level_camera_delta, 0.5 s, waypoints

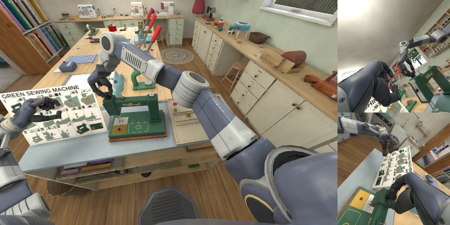R -297 351 410, 0 100 0, -100 0 -1, 20, tips 14 26 124, 24 59 125, 6 62 126, -10 40 61, -21 40 55. L -450 352 322, 68 41 61, -29 91 -29, 12, tips 17 -28 106, 17 -66 108, 6 -43 74, -10 -40 66, -21 -39 59. Base. Head -11 50. Camera 624, 0 77 64, 100 0 0

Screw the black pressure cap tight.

R500500501500541500485t502519494i498489496m499489496r500501496l500501497 L501500500500500500500t500500500i500500500m500499499r500500500l500500499 B500500500 E503500
